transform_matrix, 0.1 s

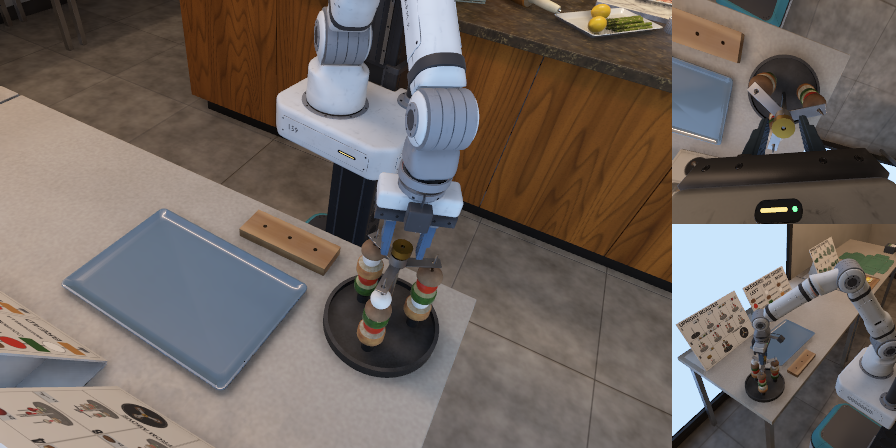R 455 390 206, 0 0 -100, -50 87 0, 42. Base. Camera 931 534 708, -63 -35 -70, -57 82 10
matrix: -0.867 -0.498 -0.001 0.455 -0.498 0.867 -0.001 0.390 0.001 -0.001 -1.000 0.206; gripper: 0.042
base: 0.000 0.000 0.000

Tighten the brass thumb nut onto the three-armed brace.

gripper: 0.038
